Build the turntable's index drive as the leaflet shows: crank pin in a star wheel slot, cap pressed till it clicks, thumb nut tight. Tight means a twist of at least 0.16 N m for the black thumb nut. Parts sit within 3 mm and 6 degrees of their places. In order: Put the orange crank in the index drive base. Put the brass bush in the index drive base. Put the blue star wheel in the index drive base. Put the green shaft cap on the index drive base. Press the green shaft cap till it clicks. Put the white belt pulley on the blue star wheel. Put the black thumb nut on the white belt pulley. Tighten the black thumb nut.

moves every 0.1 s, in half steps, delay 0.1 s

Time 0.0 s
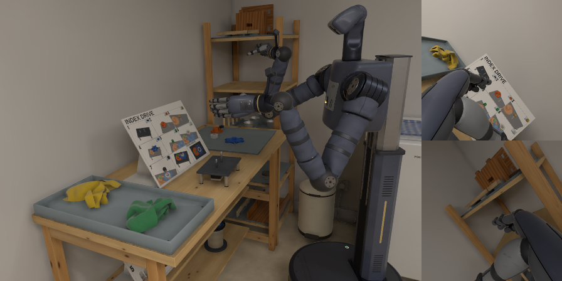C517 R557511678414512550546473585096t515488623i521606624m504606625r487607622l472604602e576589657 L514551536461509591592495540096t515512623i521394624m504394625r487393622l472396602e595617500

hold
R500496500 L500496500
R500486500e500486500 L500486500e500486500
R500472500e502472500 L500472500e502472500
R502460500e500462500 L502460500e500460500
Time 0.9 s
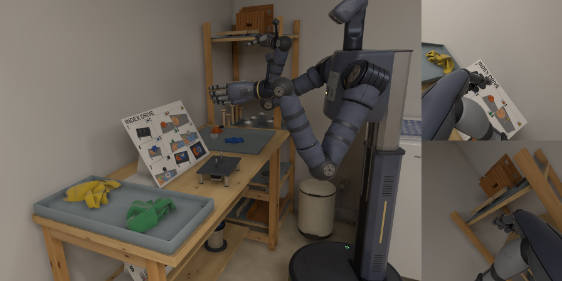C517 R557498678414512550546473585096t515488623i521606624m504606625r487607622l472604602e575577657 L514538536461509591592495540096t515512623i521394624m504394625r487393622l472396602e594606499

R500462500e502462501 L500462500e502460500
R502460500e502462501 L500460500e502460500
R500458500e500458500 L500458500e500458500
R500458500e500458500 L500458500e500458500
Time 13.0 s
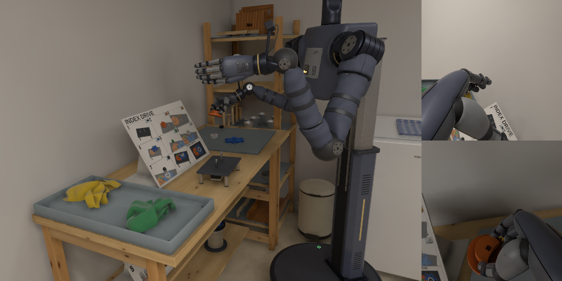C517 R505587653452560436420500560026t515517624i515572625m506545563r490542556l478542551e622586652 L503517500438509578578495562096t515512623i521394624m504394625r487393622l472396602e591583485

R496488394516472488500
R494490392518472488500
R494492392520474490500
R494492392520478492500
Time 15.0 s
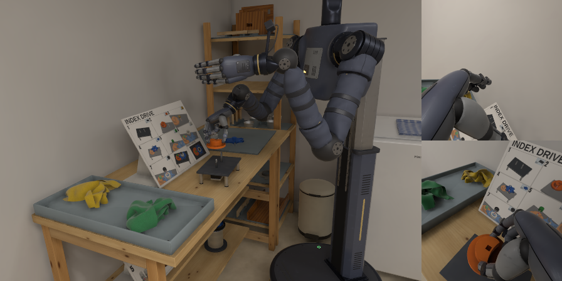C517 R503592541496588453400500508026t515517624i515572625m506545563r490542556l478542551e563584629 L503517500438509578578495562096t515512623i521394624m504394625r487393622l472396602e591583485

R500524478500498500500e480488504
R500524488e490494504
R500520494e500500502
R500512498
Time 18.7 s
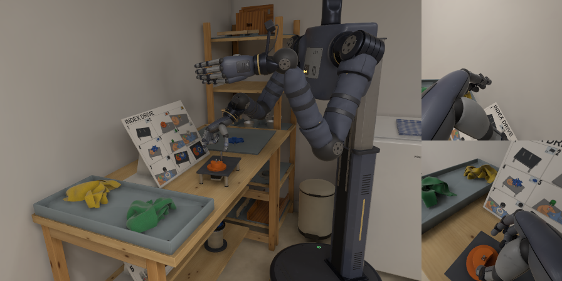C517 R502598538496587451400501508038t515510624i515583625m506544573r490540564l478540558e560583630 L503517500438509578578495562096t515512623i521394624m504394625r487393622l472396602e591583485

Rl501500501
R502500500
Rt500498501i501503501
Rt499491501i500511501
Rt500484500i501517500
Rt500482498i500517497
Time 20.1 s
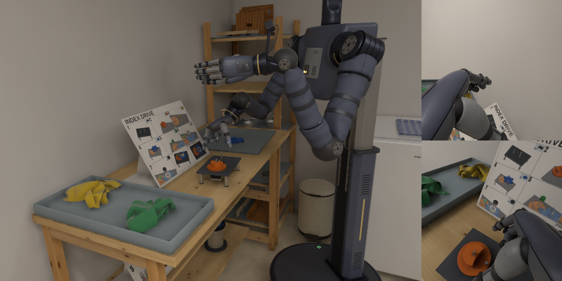C517 R503599546494587450401501512057t515496625i515592627m506544574r490540566l479539560e563583635 L503517499438509578578495562096t515512623i521394624m504394625r487393622l472396602e591583485

R510508604482516504500t500509494i500492488e562496599
R506510608476518506500t501511487i501489482e576488605
R504512610472518507500t501510484i501490484e584480604
R500514610470520507500t501510488i501491493e588472594
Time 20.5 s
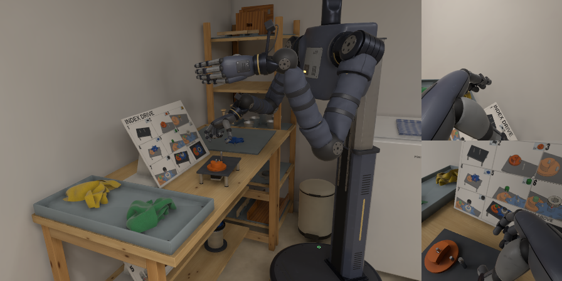C517 R505600569485578439403500525034t516512616i516579611m506544574r490540566l479539560e576582656 L503517500438509578578495562096t515512623i521394624m504394625r487393622l472396602e591583485

R496514610472520509500t500505494i500497499e589468580
R494512608474520510500i501496500e585468562
R490514608480522508500t500502499i500499499e577472543
R486514606486522508500t500503499i500496498m500500499r500500499l500500499e565478529
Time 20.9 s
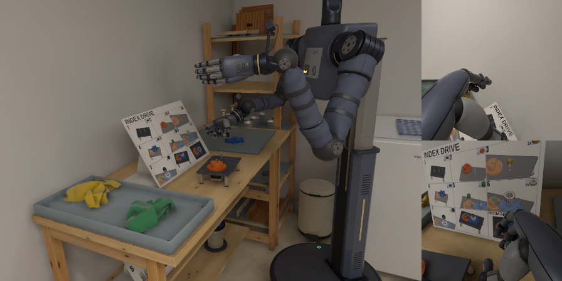C517 R503602592470562428408501539025t516518607i517573608m506544574r490540566l479539560e595576674 L504517500438509578578495562096t515512623i521394624m504394625r487393622l472396602e591583485

R482514604494522504500i500499500m500500501r500499500e548480523
R478512604502524500500i500498500m500500499r500500499e530480521
R474512604510524494500t501505499i501494499m500500497r500501498l500501498
R472512599516522490500t500501500i500499500m500500499r500501500l501500500
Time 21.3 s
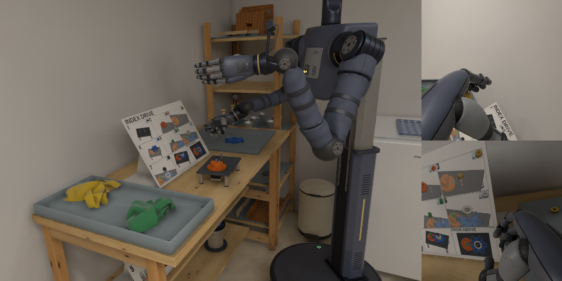C517 R499605616457560433416500554020t516521606i517571607m506544574r490540565l478539559e605570681 L504517500438509578578495562096t515512623i521394624m504394625r487393622l472396602e591583485

R468510595520520484500i500502501m500500501r500500501
R466510593522520480500t500499501e459462531
R462510589524520478500l500500501e449464527
R460510585526518478500e446470519
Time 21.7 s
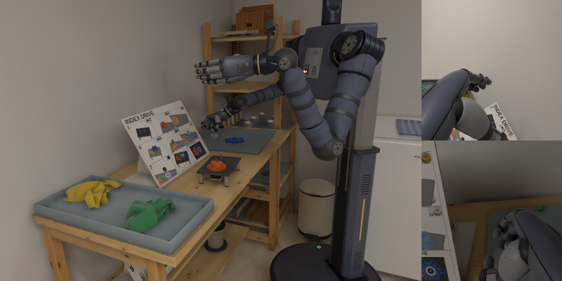C517 R492608638456574450425501567019t516523606i517571608m506544574r490540566l479539559e601563687 L504517500438509578578495562096t515512623i521394624m504394625r487393622l472396602e591583485

R458512585524518478500e446476511
R456514583520518478500e448484503
R459516569514514482500e456494495
R465518555510510488500e466502491
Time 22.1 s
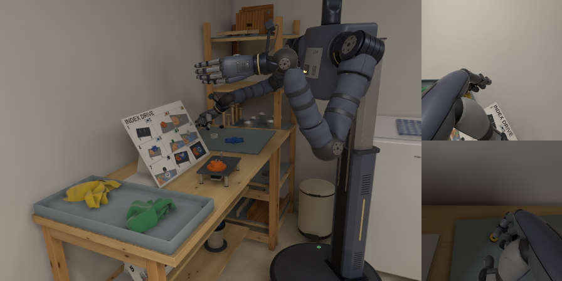C517 R483611657464588468435501576019t516523606i517571608m506544574r490540566l479539560e589558690 L503517500438509578578495562096t515512623i521394624m504394625r487393622l472396602e591583485

R471520543506510494500
R477518532504508496500
R486520520504506498500
R492522512
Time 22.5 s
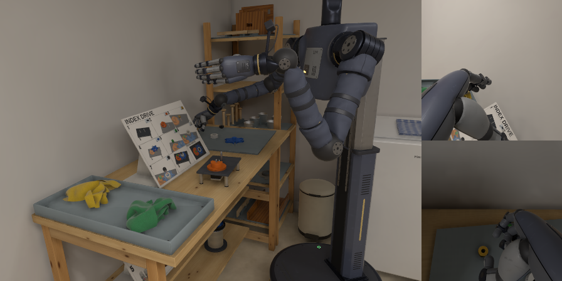C517 R477616666466591474440500580019t516523606i517571608m506544574r490540566l479539560e583559687 L503517500438509578578495562096t515512623i521394624m504394625r487393622l472396602e591583485

R496514504500502500500
hold
R500500500
hold
R498502500
R492520496
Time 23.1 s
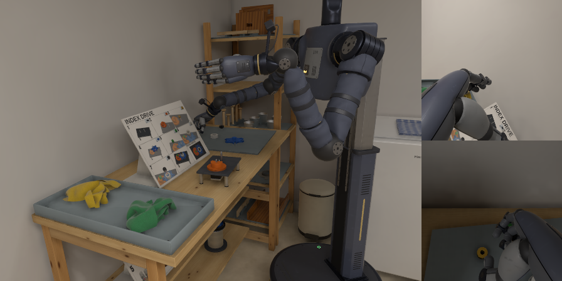C517 R476618667466591475441500581019t516523606i517571608m506544574r490540566l479539560e582561686 L503517500438509578578495562096t515512623i521394624m504394625r487393622l472396602e591583485

R488538492
R488542490
R490538494
R494530496
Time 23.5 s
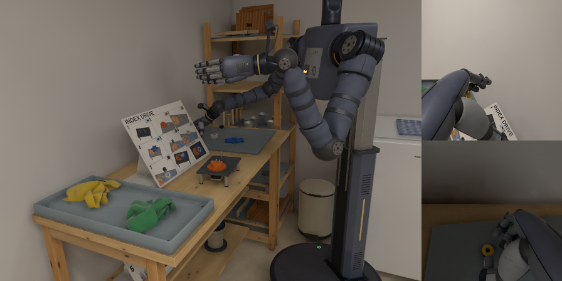C517 R474625666466591475441500581019t516523606i517571608m506544574r490540566l479539560e581565682 L503517500438509578578495562096t515512623i521394624m504394625r487393622l472396602e591583485

R498524498
hold
R500504500
R500502500
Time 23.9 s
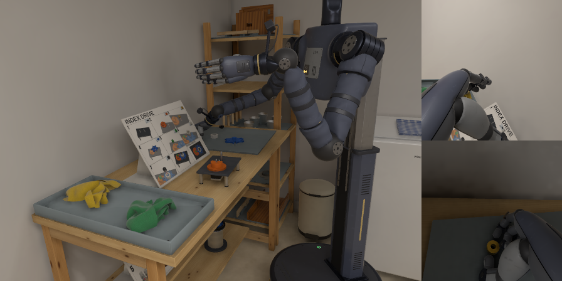C517 R473630665466591475441500580019t517523606i517571608m506544574r490540566l479539560e580568679 L504517500438509578578495562096t515512623i521394624m504394625r487393622l472396602e591583485

Rt500499500
Rt501504500i500496500
Rt501505500i500495500
Ri500495500
Ri501495500
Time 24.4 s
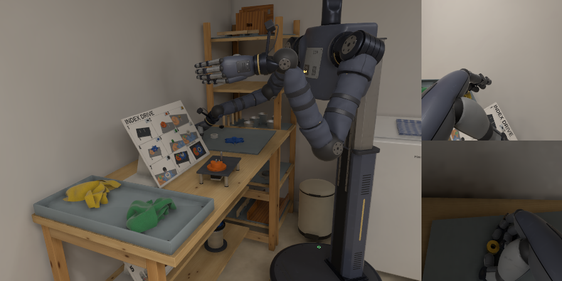C517 R473630665466591475441500581014t517526606i517567608m506544574r490540566l479539560e580568679 L504517500438509578578495562096t515512623i521394624m504394625r487393622l472396602e591583485

Ri501495500
Rt500502500i501495500
Rt500503500i500495500
Rt499500500i500499500
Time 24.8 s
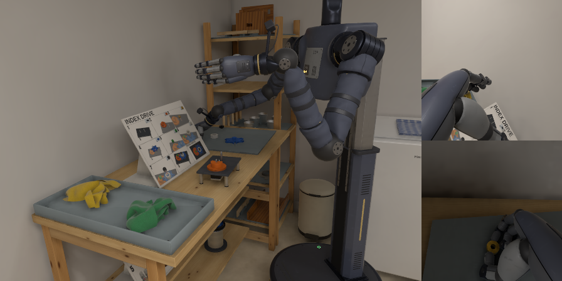C517 R473630665466591475441500581010t518528606i518562608m506544574r490540566l479539560e580568679 L504517500438509578578495562096t515512623i521394624m504394625r487393622l472396602e591583485

Rt500502499i500498498m500500499r500500499l500500499
Rt500504498i501496497m500500497r500500497l501500497
R500500500
R500490500t500503499i501496499m500500497r500500497l501501497
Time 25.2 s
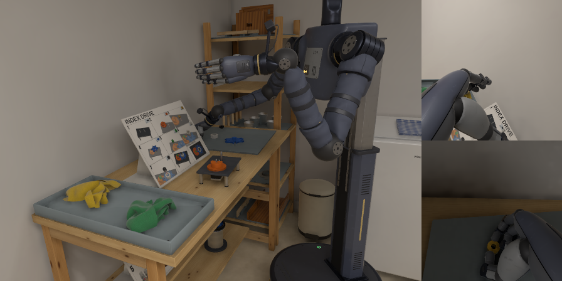C517 R473630665466591475441500581008t518530606i518562607m506544572r490540564l479539558e580568679 L503517500438509578578495562096t515512623i521394624m504394625r487393622l472396602e591583485

R500480500t499501499i500496499m500500497r500500497l500500497
R502472500t499500500m500500497e500484516
R504468496500498500500i500497499m500500497r500501498l500501498e502480518
R512466488498496502500e512482518
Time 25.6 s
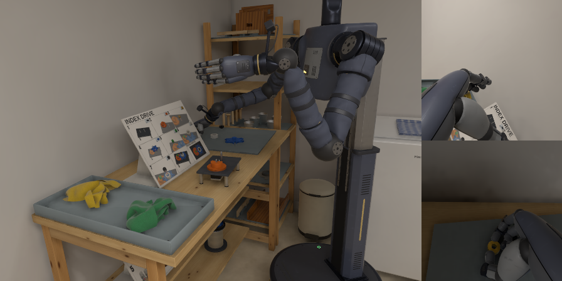C517 R473626665466591475441500581008t517530606i518562608m506544568r490540561l479539555e580566681 L503517500438509578578495562096t515512623i521394624m504394625r487393622l472396602e591583485

R522462476496496504500l500501500e522484520
R535464463494496508500e532488521
R543466451490494514500
R551470435484492520500
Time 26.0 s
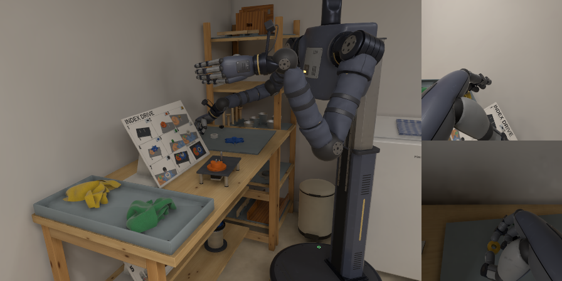C517 R479618658463588471438500579008t517530606i518562608m506544567r490541560l479540554e584563685 L503517500438509578578495562096t515512623i521394624m504394625r487393622l472396602e591583485

R555472425480490524500t501502499i501496498
R554478419478490526500r500501499l500500499e568524489
R552482415476490526500t500503499i501495498m500501498r500501498e568534475
R548486411476490526500l500501498e567540461
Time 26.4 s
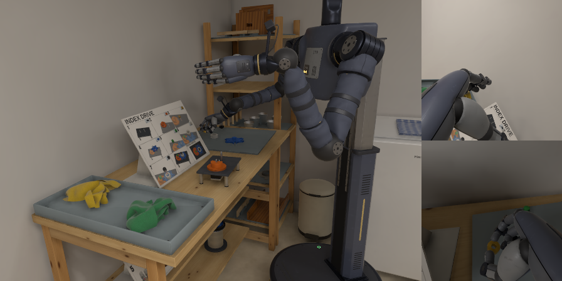C517 R490612641451575455433500574007t518530606i518562608m506544567r490542559l478540554e598565685 L504517500438509578578495562096t515512623i521394624m504394625r487393622l472396602e591583485

R544486409480490522500t499502499m500501498r499501498
R540486405484490516500
R538486403488488512500t500501499i501496498e533538453
R534486401496488504500t500500499m500499501r500499501l501499501e511530460
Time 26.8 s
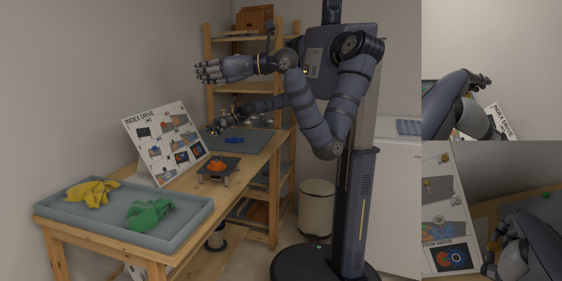C517 R499608620445560442427500569008t518530606i518562608m506545564r490543557l478541552e611574675 L504517500438509578578495562096t515512623i521394624m504394625r487393622l472396602e591583485

R528486401504488496500i500497498m500499502r500499502l501499502e489528462
R524484398512488490500m500499503e467532459
R522484396518490486500i500497499e449536451
R516486394522490480500t500501499m500500501
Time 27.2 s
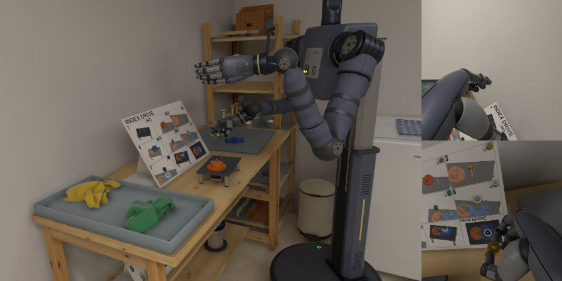C517 R506605598452565440422500562008t518530606i518562608m506544567r490542559l479540554e609581666 L504517500438509578578495562096t515512623i521394624m504394625r487393622l472396602e591583485

R512488396526490478500t500502499i501496499m500500499
R508488396528488479500r500500499l500500499
R504490396528490481500t500503499i501495498m500501498r500501498l500501498e420524393
R502494404524492484500m500501498e428514399
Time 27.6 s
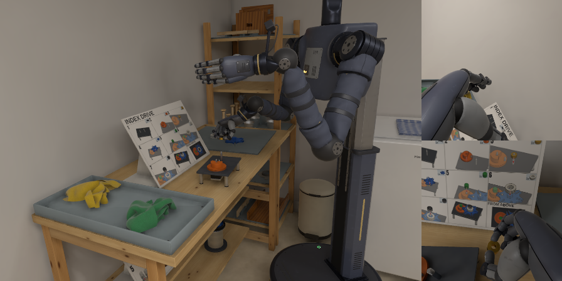C517 R509603575467582452417500556007t518530606i518562608m506544566r490542559l478540553e595590647 L503517500438509578578495562096t515512623i521394624m504394625r487393622l472396602e591583485

R500496416518492486500m500501498r500501498e433502421
R497498432512494490500m500500498l500501499e437492445
R495500446508494494500t499502499l500500499e455490457
R495504458506496496500e475494464
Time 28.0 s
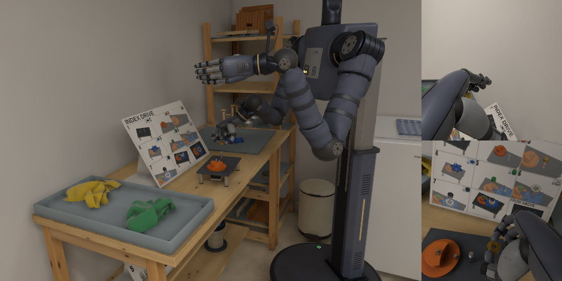C517 R509602558477590462415500552008t518531606i518562608m506545564r490543557l478542552e580591630 L503517500438509578578495562096t515512623i521394624m504394625r487393622l472396602e591583485

R495506466t499501499i500496498
R496510474500498500500t499499499i500497498m500500502r500500501l501499502
R496510484m500500503r500499502
R498506492500498500500r500499503l501499503
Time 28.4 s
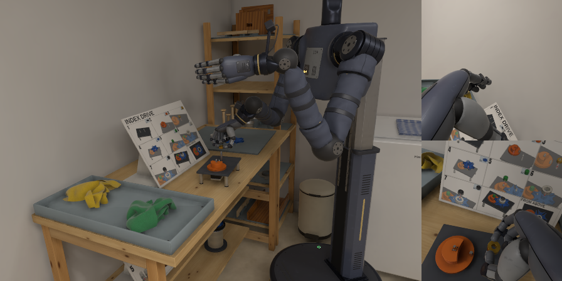C517 R508604551479591464414500551008t517530606i518562608m506544564r490543557l478541552e576590623 L503517500438509578578495562096t515512623i521394624m504394625r487393622l472396602e591583485

Rm500499502
hold
R500500502
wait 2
R498508500498500502500
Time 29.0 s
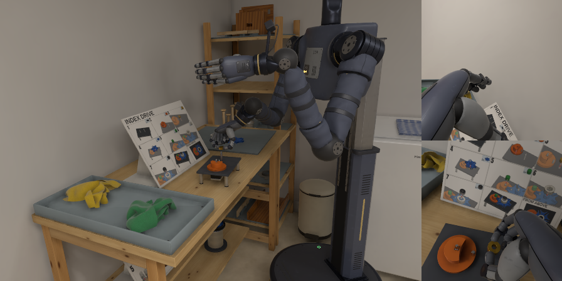C517 R507605551479591463413500550008t517529606i518562607m506544567r490542560l479540554e576590622 L503517500438509578578495562096t515512623i521394624m504394625r487393622l472396602e591583485

R498516498498500504500
R500518498
R500516500
R500520500
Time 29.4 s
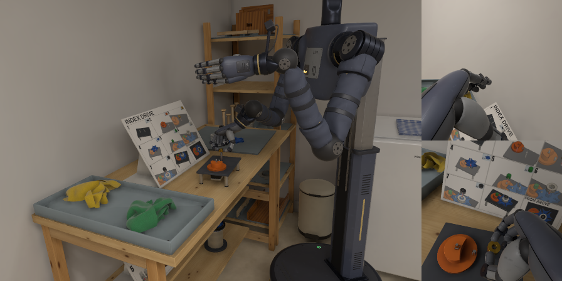C517 R507607550477590463413499550008t517529606i518561607m506544567r490542560l479540554e577591623 L503517500438509578578495562096t515512623i521394624m504394625r487393622l472396602e591583485

R500526500
R500528502
R500528502
R500530500e504500508
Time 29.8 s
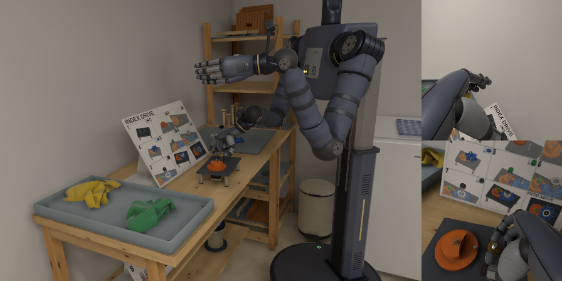C517 R507613550477590463413499550008t517529606i518561607m506544567r490542560l479540554e579591624 L503517500438509578578495562096t515512623i521394624m504394625r487393622l472396602e591583485

R500530500t500502500i500498500m500500501e502500508
R500522502
R502512502
hold
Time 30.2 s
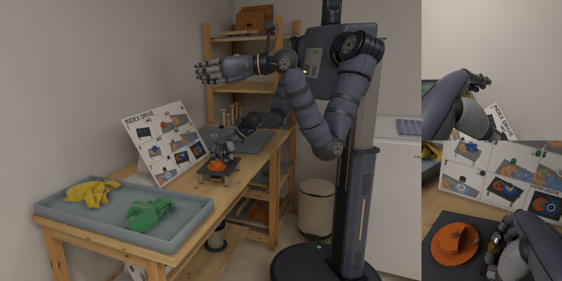C517 R507619550477590463413499550008t517529607i518561608m506543568r490542560l479540554e579591625 L503517500438509578578495562096t515512623i521394624m504394625r487393622l472396602e591583485

hold
Rt500501499i501497498
Rt500502499i501496498m500501499r500500499l500500499
Rm500501498l500501499
R498490500t499503499i500495498m500500497r500501498l500501498
R498476500m500500497r500501498
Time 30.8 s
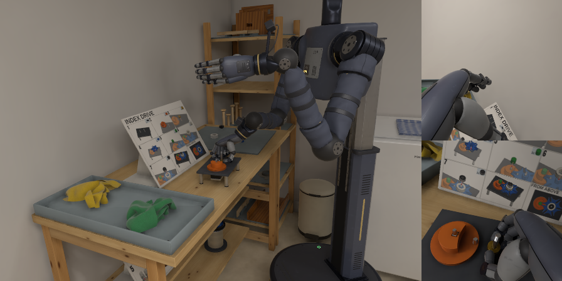C517 R507619550477590463413499550007t519530606i518562608m506544566r490542559l478541553e580591625 L504517500438509578578495562096t515512623i521394624m504394625r487393622l472396602e591583485

R498466500t499502498i501496498r500501498l500501498
R500466502r500500499l500500499
R500468502
R498468500i501495498
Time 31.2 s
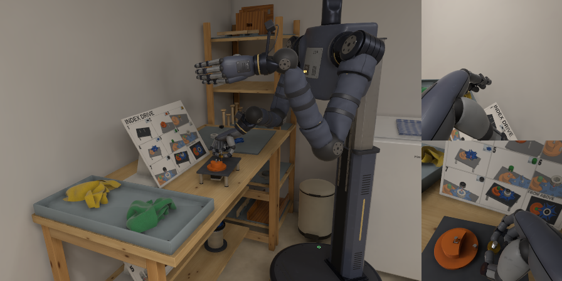C517 R507612550477590463413499550007t518530606i518562608m506544564r490543557l478541552e579591624 L504517500438509578578495562096t515512623i521394624m504394625r487393622l472396602e591583485

R498468500i500496498
R500468502e488496498
R500482502e490498502
Rt500503499i500496499
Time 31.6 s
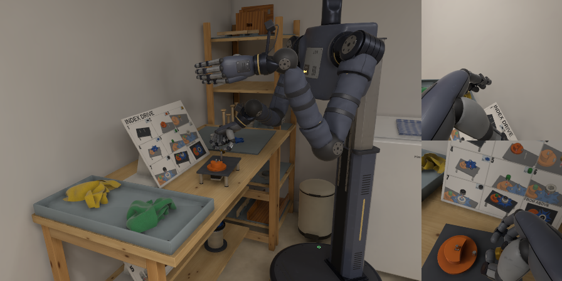C517 R507605551477590463413499550004t518532605i518558606m506544564r490542557l478541552e577590623 L503517500438509578578495562096t515512623i521394624m504394625r487393622l472396602e591583485

Rt500503500i500497500r500500499
Rt500504502i500497502m500499510r500498509l501498508
Rt500503502i500497502
Rt500503501i500496501
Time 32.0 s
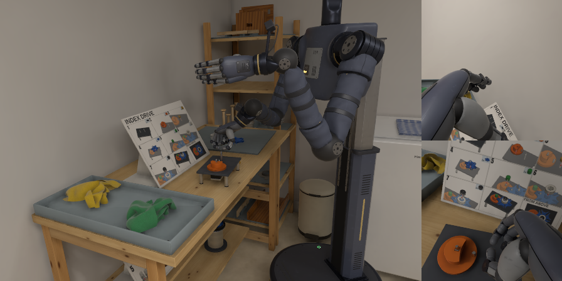C517 R507606551477590463413499550000t518535606i519555608m506543569r490541562l478539556e576590623 L503517500438509578578495562096t515512623i521394624m504394625r487393622l472396602e591583485

Rt500503500
Rt500503500
Rt500504500i500498500
Rt500504500
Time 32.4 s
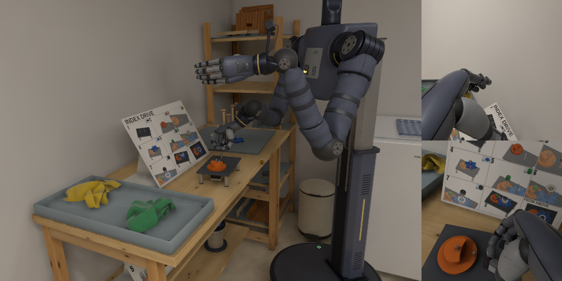C517 R507606550477590463413499550000t518539607i519552608m506543574r490540566l479539560e576590623 L503517500438509578578495562096t515512623i521394624m504394625r487393622l472396602e591583485

Rt500500499i500498499
Rt500502498i501496497m500500499r500500498l500500499
R500498500m500500497r500500497l500500497
Rr500500497
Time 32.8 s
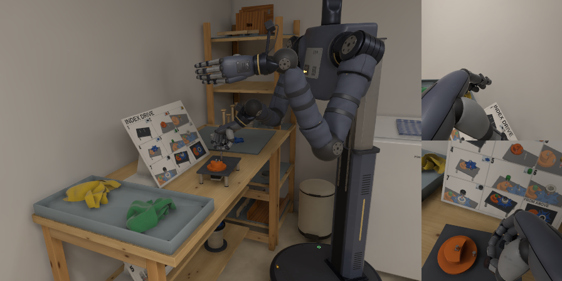C517 R507606550477590463413499550000t517540606i519551608m506543573r490541565l479539559e576590623 L503517500438509578578495562096t515512623i521394624m504394625r487393622l472396602e591583485

Ri500498499m500500497r500500497l501501498
Rr500501498l501501498
Rm500501498r500501498
Rl500500499
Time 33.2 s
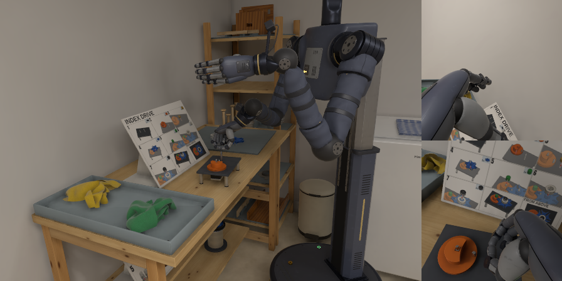C517 R507605550477590463413499550000t517540606i519551608m507543570r490541562l479540556e576590623 L503517500438509578578495562096t515512623i521394624m504394625r487393622l472396602e591583485

hold
R502498502t500502499
R504480510498502502500t500497501i500504500m500500501r500500501l500500501
R508464522496504502500t500490501i499514500m500500502r500500502l500500502
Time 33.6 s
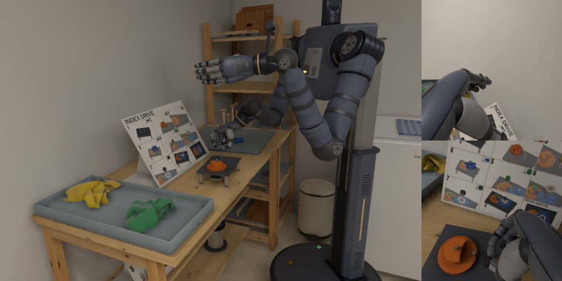C517 R507605551477590462413499550000t517540606i519551608m507544569r490541561l479540555e576590623 L503517500438509578578495562096t515512623i521394624m504394625r487393622l472396602e591583485

R515472546488506508500t499485501i498518500e515502550
R521490568480508514500t500486501i498516500m500500502r500500502l500500502e536502591
R523502572474508516500t500491501m500499504r500500502l500500502e556498601
R523504568470508517500t500496499i499503500r500500502e570492597
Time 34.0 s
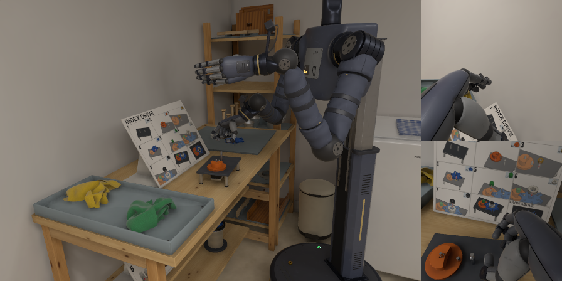C517 R510600562469583454416499555017t517524607i517570608m507544571r490541563l478540558e580591634 L503517500438509578578495562096t515512623i521394624m504394625r487393622l472396602e591583485

R521508564470508521500e576486593
R523510562472508521500r500499501e578478587
R525512572474510520500r500499501l501499501e580468586
R528514585478512516500e578460581
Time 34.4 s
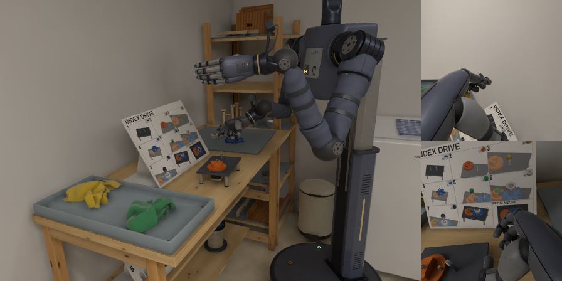C517 R515601575454565440420499560020t517522606i517572608m507543574r490541565l478540559e596588654 L503517500438509578578495562096t515512623i521394624m504394625r487393622l472396602e591583485

R530514591494514504500e559458569
R526512589510514490500e531462555
R521510574520512480500e507470540
R517510560526510476500e492482526
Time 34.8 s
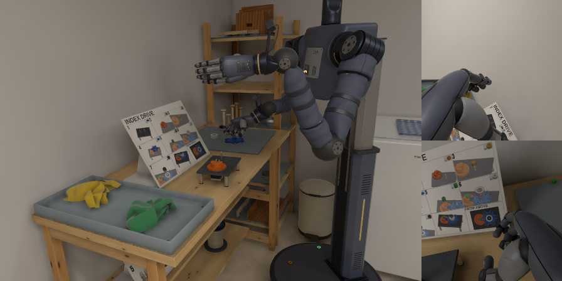C517 R521604595449565444426500567020t517522606i517572608m507543574r490540566l479539560e609579670 L504517500438509578578495562096t515512623i521394624m504394625r487393622l472396602e591583485

R515508554528508475500e482488518
R513508552527508472500
R513510556524508474500
R515514558522508476500
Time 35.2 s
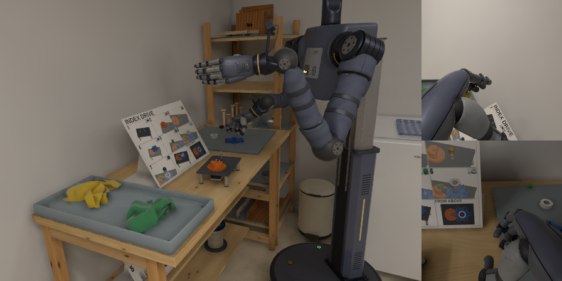C517 R524606608460583461430500572020t517522606i517572608m507543574r490540566l479539560e606575675 L503517500438509578578495562096t515512623i521394624m504394625r487393622l472396602e591583485

R515520552516506482500
R511524540510506490500
R508516522e502488512
R502504506502502498500
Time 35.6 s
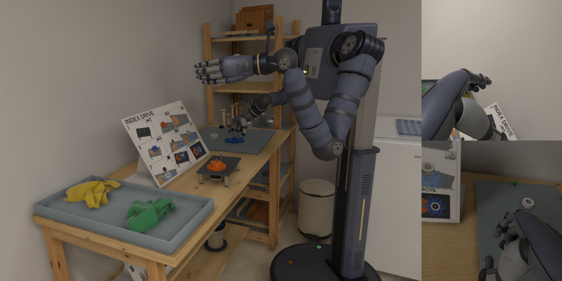C517 R527611619468590472434500575020t517522606i517572608m507543574r490540566l479539560e606572679 L503517500438509578578495562096t515512623i521394624m504394625r487393622l472396602e591583485

hold
hold
E501502
E509518
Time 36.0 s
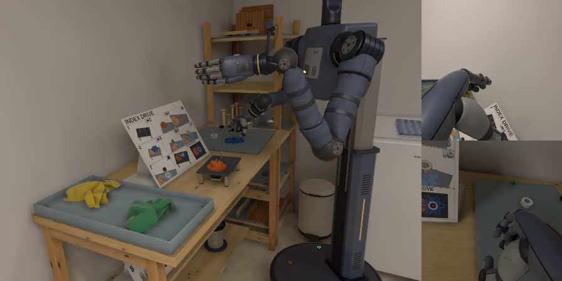C517 R527611619468591472434500575020t517522606i517572608m507543574r490540566l479539560e606571680 L503517500438509578578495562096t515512623i521394624m504394625r487393622l472396602e591583485

E522545
E534569
E538575
E530559
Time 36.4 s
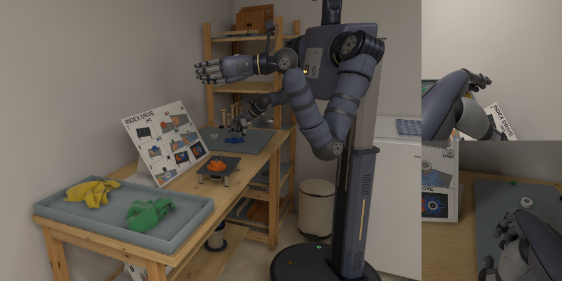C517 R527611619468591472434500575020t517522606i517572608m507543574r490540566l479539560e605571679 L503517500438509578578495562096t515512623i521394624m504394625r487393622l472396602e591583485

hold
hold
hold
hold
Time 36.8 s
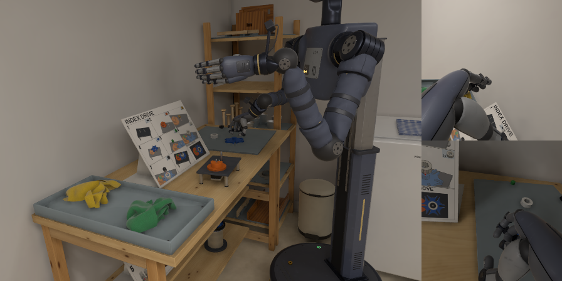C517 R527611619468591472434500575020t517522606i517572608m507543574r490540566l479539560e605571679 L503517500438509578578495562096t515512623i521394624m504394625r487393622l472396602e591583485

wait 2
L502504498498502498500
L511526494493510493500
L521548488487520485500
L525558485484526480500
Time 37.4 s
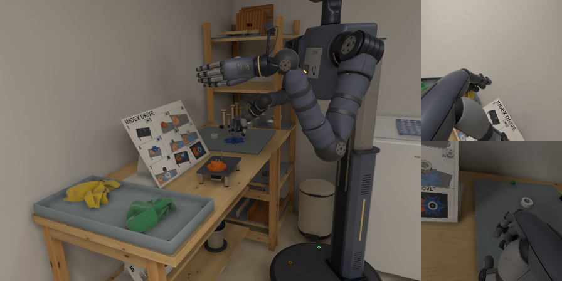C517 R527611619468591472434500575020t517522606i517572608m507543574r490540566l479539560e605571679 L505521499443515581581494558096t515512623i521394624m504394625r487393622l472396602e593583483

L528558483484526480500
L525560485484526480500
L525560487484526480500
L525560489484526480500
